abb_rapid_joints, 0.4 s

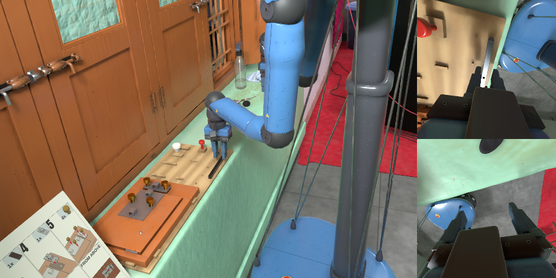R joints 42 9 103 0 -112 -41, 379 -481 133, 0 0 -100, 0 -100 0, 94. L joints -27 -3 101 0 -98 -56, 382 60 47, 0 0 -100, -99 -11 0, 24. Torso joints 662. Base. Camera -230 1166 791, 45 -76 -47, -88 -47 -9
T_ROB_R: MoveAbsJ [41.6,8.7,103.1,0.1,-111.8,-41.5], vmax, fine, tool0;
T_ROB_R: g_MoveTo 94.0;
T_ROB_L: MoveAbsJ [-27.4,-2.5,100.7,-0.1,-98.4,-56.4], vmax, fine, tool0;
T_ROB_L: g_MoveTo 24.3;
Set_torso [661.9];
Set_base [0.0,0.0,0.0];

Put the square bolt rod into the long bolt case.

T_ROB_L: MoveAbsJ [-27.0,-2.5,97.2,0.0,-94.5,-56.7], vmax, fine, tool0;
Set_base [-0.1,0.0,0.0];
